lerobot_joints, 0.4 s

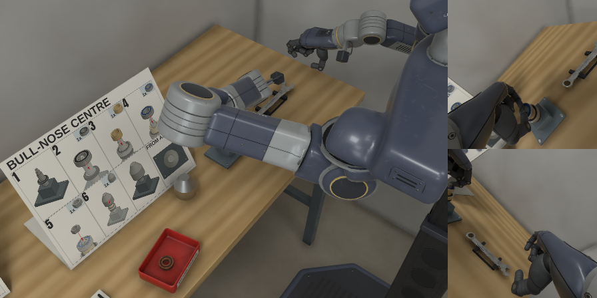R joints 90 56 -93 134 34 -66 29, 428 -238 152, 27 -2 -96, 95 18 27, 28, tips 16 17 107, 16 77 107, 6 43 74, -10 40 66, -21 39 60. L joints 27 107 -115 110 56 -50 86, 476 55 114, 0 1 -100, -96 27 0, 5, tips 19 -33 107, 18 -60 109, 6 -45 63, -10 -42 56, -22 -42 51. Torso joints 634. Base. Camera -100 815 1077, 41 -53 -75, -79 -61 0
{"right_j1.pos": 89.8, "right_j2.pos": 55.8, "right_j3.pos": -92.8, "right_j4.pos": 133.7, "right_j5.pos": 34.0, "right_j6.pos": -66.0, "right_j7.pos": 28.9, "right_grip.pos": 29, "right_thumb_x.pos": 16.1, "right_thumb_y.pos": 17.0, "right_thumb_z.pos": 106.7, "right_index_x.pos": 16.1, "right_index_y.pos": 77.0, "right_index_z.pos": 107.3, "right_middle_x.pos": 6.2, "right_middle_y.pos": 43.4, "right_middle_z.pos": 74.2, "right_ring_x.pos": -10.0, "right_ring_y.pos": 40.1, "right_ring_z.pos": 66.1, "right_little_x.pos": -21.5, "right_little_y.pos": 39.5, "right_little_z.pos": 59.7, "left_j1.pos": 27.4, "left_j2.pos": 107.1, "left_j3.pos": -115.4, "left_j4.pos": 109.6, "left_j5.pos": 55.8, "left_j6.pos": -49.9, "left_j7.pos": 85.7, "left_grip.pos": 5, "left_thumb_x.pos": 18.7, "left_thumb_y.pos": -32.8, "left_thumb_z.pos": 107.0, "left_index_x.pos": 17.9, "left_index_y.pos": -59.8, "left_index_z.pos": 108.9, "left_middle_x.pos": 6.5, "left_middle_y.pos": -45.3, "left_middle_z.pos": 62.8, "left_ring_x.pos": -10.5, "left_ring_y.pos": -42.1, "left_ring_z.pos": 55.8, "left_little_x.pos": -22.2, "left_little_y.pos": -42.2, "left_little_z.pos": 50.6, "t1.pos": 633.7, "forward.pos": 0.0, "left.pos": 0.0, "turn_left.pos": 0.0}

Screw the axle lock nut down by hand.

{"right_j1.pos": 90.3, "right_j2.pos": 55.6, "right_j3.pos": -93.3, "right_j4.pos": 133.8, "right_j5.pos": 33.7, "right_j6.pos": -65.7, "right_j7.pos": 28.8, "right_grip.pos": 29, "right_thumb_x.pos": 16.1, "right_thumb_y.pos": 17.0, "right_thumb_z.pos": 106.7, "right_index_x.pos": 16.1, "right_index_y.pos": 77.1, "right_index_z.pos": 107.3, "right_middle_x.pos": 6.2, "right_middle_y.pos": 43.4, "right_middle_z.pos": 74.3, "right_ring_x.pos": -10.0, "right_ring_y.pos": 40.1, "right_ring_z.pos": 66.0, "right_little_x.pos": -21.2, "right_little_y.pos": 39.3, "right_little_z.pos": 59.2, "left_j1.pos": 35.0, "left_j2.pos": 105.6, "left_j3.pos": -115.0, "left_j4.pos": 104.8, "left_j5.pos": 76.8, "left_j6.pos": -29.4, "left_j7.pos": 35.7, "left_grip.pos": 0, "left_thumb_x.pos": 20.1, "left_thumb_y.pos": -55.5, "left_thumb_z.pos": 92.2, "left_index_x.pos": 23.8, "left_index_y.pos": -36.0, "left_index_z.pos": 91.4, "left_middle_x.pos": 6.5, "left_middle_y.pos": -44.6, "left_middle_z.pos": 62.6, "left_ring_x.pos": -10.7, "left_ring_y.pos": -42.3, "left_ring_z.pos": 55.7, "left_little_x.pos": -21.7, "left_little_y.pos": -42.2, "left_little_z.pos": 50.4, "t1.pos": 635.3, "forward.pos": -0.1, "left.pos": 0.1, "turn_left.pos": 0.0}
